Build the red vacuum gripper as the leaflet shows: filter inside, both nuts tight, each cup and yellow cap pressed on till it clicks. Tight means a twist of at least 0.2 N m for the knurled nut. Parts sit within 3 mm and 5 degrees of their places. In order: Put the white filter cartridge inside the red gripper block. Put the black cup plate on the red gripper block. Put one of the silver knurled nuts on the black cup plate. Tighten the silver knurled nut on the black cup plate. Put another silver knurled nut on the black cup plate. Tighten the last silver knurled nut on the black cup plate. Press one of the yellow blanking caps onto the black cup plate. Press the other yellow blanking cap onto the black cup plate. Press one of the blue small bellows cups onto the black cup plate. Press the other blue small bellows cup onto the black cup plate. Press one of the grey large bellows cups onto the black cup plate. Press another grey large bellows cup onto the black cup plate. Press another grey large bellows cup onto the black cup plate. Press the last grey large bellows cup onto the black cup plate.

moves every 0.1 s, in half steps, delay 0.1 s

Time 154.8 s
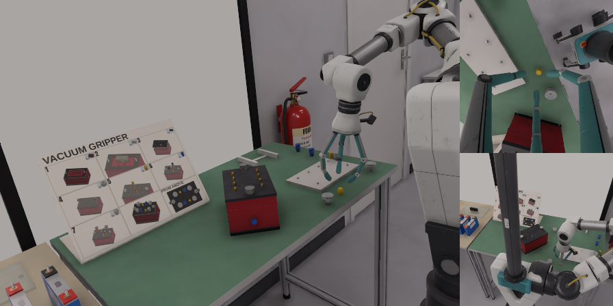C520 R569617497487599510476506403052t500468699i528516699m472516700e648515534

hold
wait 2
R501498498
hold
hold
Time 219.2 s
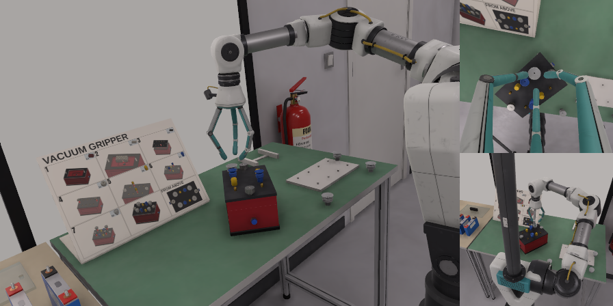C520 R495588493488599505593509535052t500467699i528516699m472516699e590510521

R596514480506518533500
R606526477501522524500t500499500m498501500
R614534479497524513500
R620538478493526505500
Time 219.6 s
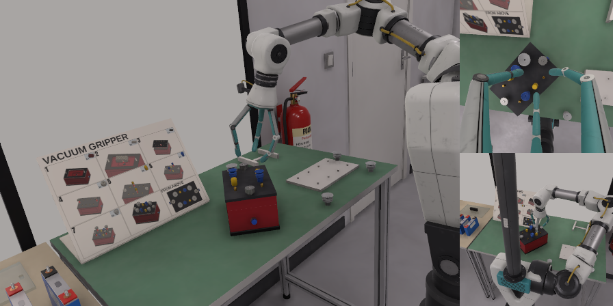C520 R510590491471595511593526526065t500461699i534519700m466520699e609506527

R623540478493528499500
R623540478493528497500e575502519
R623542478491530495500e573502515
R619544480492528494500e567508515
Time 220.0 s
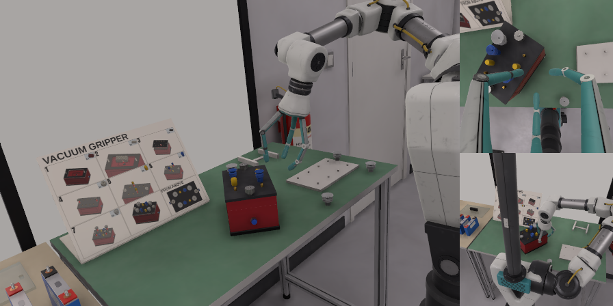C520 R530597487471595512596528510065t500461699i534519700m466520699e621505530

R609548482490528490500e554516515
R596552482490524487500e542520515
R578556486490520487500
R560556489493514489500
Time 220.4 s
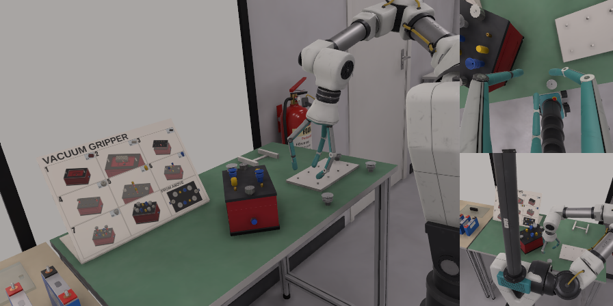C520 R547605485476597511597524495065t500461699i534519700m466520699e628507531

R540552491496510492500
R523546493
R512532494
hold
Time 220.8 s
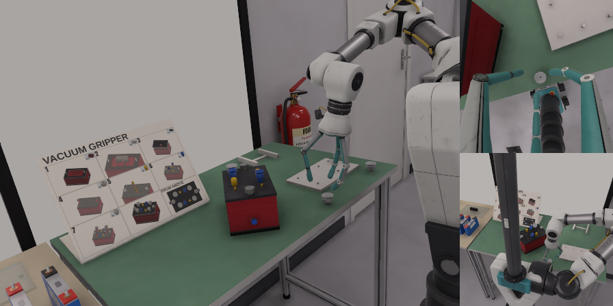C520 R555615483482598509597519488065t500461699i534519700m466520699e628512533

hold
hold
hold
R497510497495500491500t500505500i495498500m505497500
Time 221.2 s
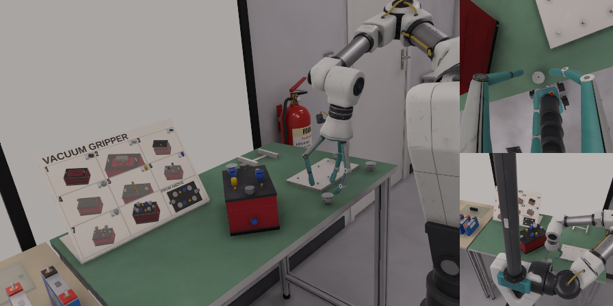C520 R556616483482598509597519488065t500461699i534519700m466520699e628512534

R496522499491500482500t500510500m509495500
R494534501488500477500t500504500i495497500m504498500
R494538501489500476500t500504500i495497500m504498500
R496536499491500480500t500502500i496497499m504498499e469528506
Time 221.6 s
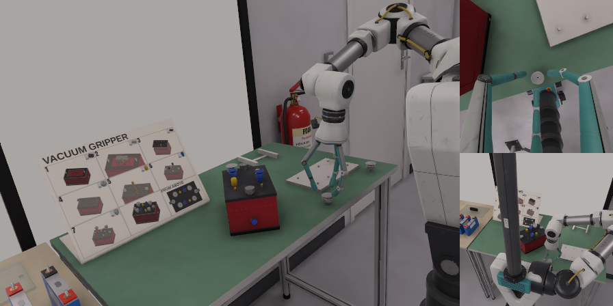C520 R556621483493600503599507487051t500468699i528516700m472516699e623516535

R496530499493500484500t500512497i486492496m515491496e476520504
R498522499t500501500i497498500m502499500
R500516497t500498501i502501501m497502501
Ri506504502m493504502
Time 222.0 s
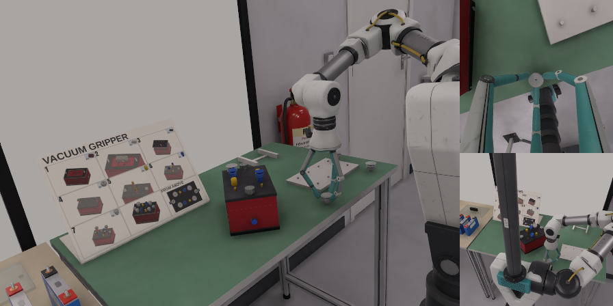C520 R556625483500600499599500487040t500472699i522513699m478513699e619519535

R500504497i503502501m497501501
hold
hold
hold
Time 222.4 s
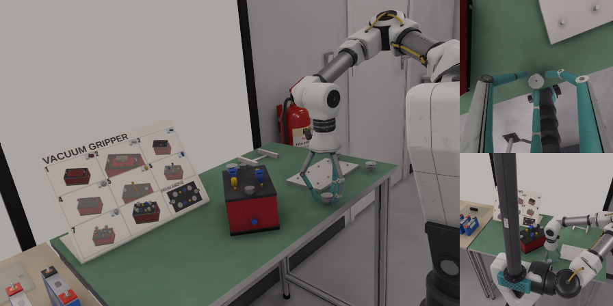C520 R556626483500600499599500487045t500471699i525515700m475514700e619519535

Rt500502500i497498500m503499500
Rt500505500i495497500m505498500
R498498499i495497500m505498500
Rt500505500i495497500m504497500
Rt500505500i495497500m504497500
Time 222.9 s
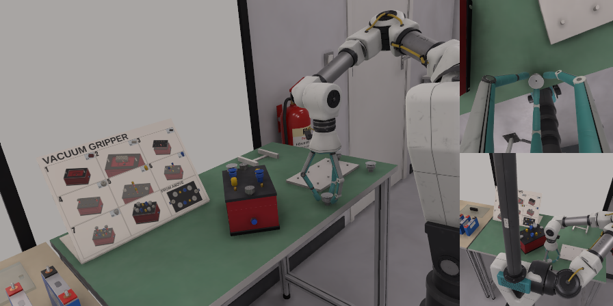C520 R556626483500600499599500487033t500477699i519511700m480512700e619519535

Rt500505500i495497500m504497500
Rt500505500i499499500m505498500
Rt500503499i494497498m505497498
Rt500507497i489493495m510494496
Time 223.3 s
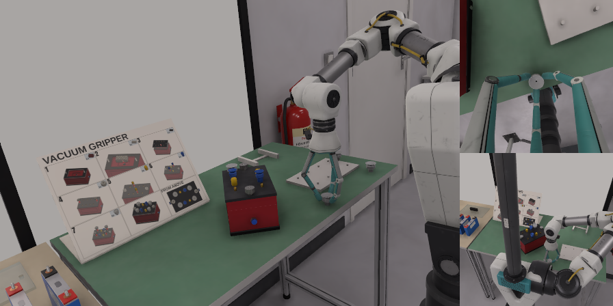C520 R556626484500600499599500487028t500480700i518510700m482511700e619519535

Rt500510496i484491493m514491494
R500496497i485492495m514492495
R501484496
R501468496502500501500i487492496
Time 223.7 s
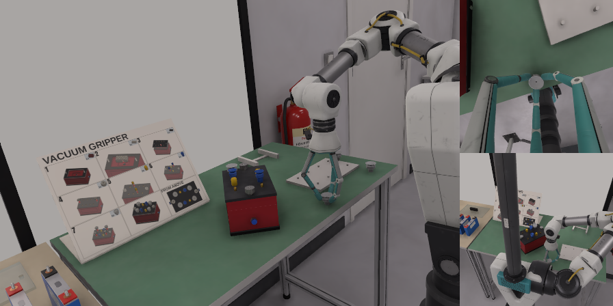C520 R556626484500600499599500487025t500481698i515509699m483509699e619519535

R499448494505500507500
R493432492507502513500
R487424487510504526500
R478422482512508533500e543450485
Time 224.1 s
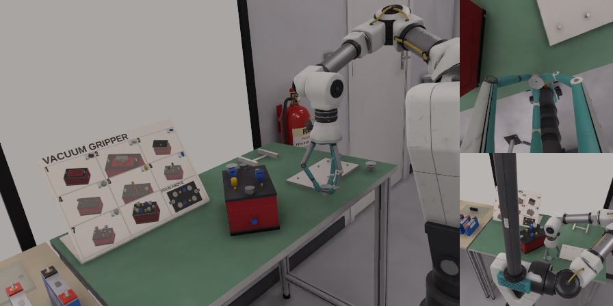C520 R554616483493600503599507486024t500481698i515509699m484509699e624513534

R463422478512510536500e528448481
R446422472509510533500e508450478
R424426467503510525500e479460475
R406430463496512515500e452468474
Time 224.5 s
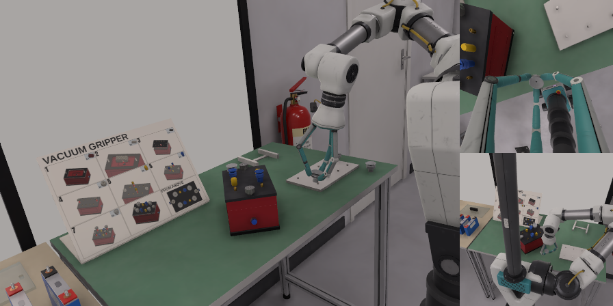C520 R545603480475596510595526481023t500481698i515509699m484509699e624505530

R392436462492512504500e426476471
R386442460489512494500
R385450461488512480500i489491496m511493496
R389456462487512472500
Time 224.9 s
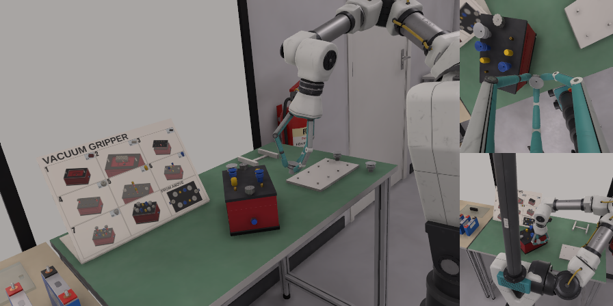C520 R527594474478597506593523473023t500481698i515509699m484509699e609501524

R395466465488510464500
R405478465489508466500
R426498471493506474500
R448518479497504485500
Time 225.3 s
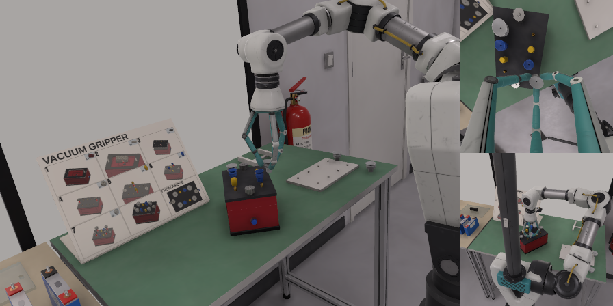C520 R512590469497600500594503467023t500481698i515508699m484509699e588504516

R473528486
R488528493
R498518496
R500510497
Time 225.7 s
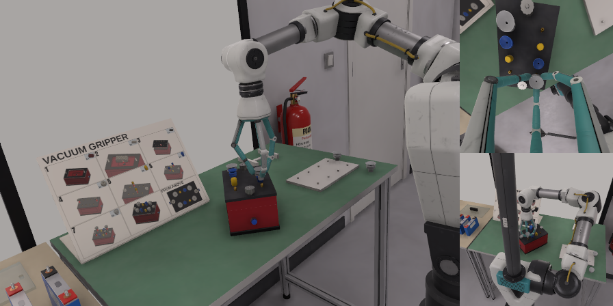C520 R509595468500600500594500466024t500481698i516508699m484509699e583507514

Ri487493495m511492496
hold
hold
R501500498
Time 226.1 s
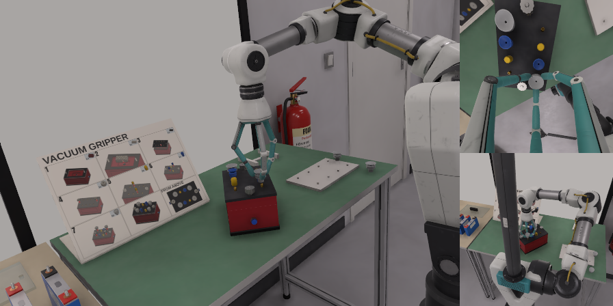C520 R509595468500600500594500466025t500481698i516509700m483509699e583507514

R501502498
R501504498
R500506497
R501508496
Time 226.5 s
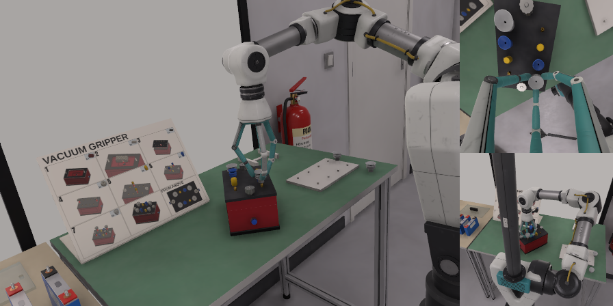C520 R509596468500600500594500466026t500481698i516509700m483509699e583507515

R501510496m514493496
R501510496
R500508497
R500506497
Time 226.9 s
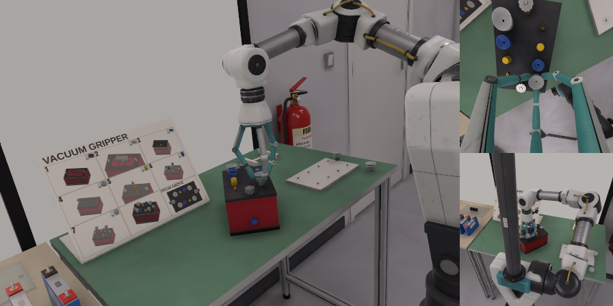C520 R509598468500600500594500466026t500481698i516509700m483509699e583508515

hold
hold
hold
R500504497t500511497i482490493m517490493
R500508497t500519494i473485488m526485489
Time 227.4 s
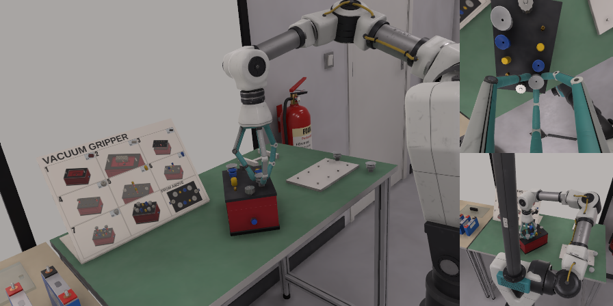C520 R509598468500600500594500466026t500481698i516509699m483509699e583508515

R500512497t500521493i471483487m529484487
R500512497e499504502
R500514497t500521493e499504502
Ri471484487e499504502
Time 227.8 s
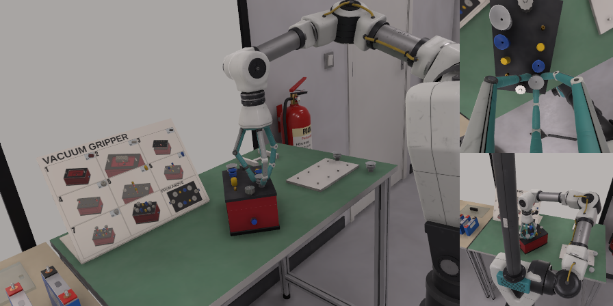C520 R509599468500600500594500466024t500481698i516509699m484509699e583509515

R500506497
R500498497
R500492497
R500488497
hold
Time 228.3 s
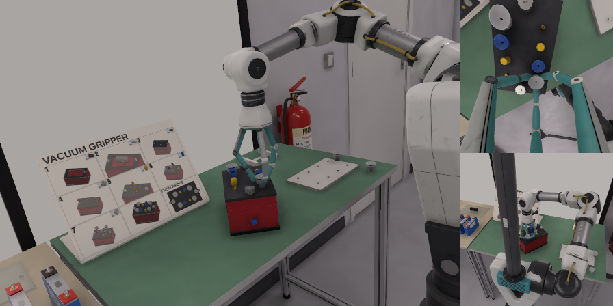C520 R509599468500600500594500466024t500481698i516509699m483509699e583508515

hold
hold
R501488496t500511497i485492495m515492495
R500484497t500500499i499500500m501500500
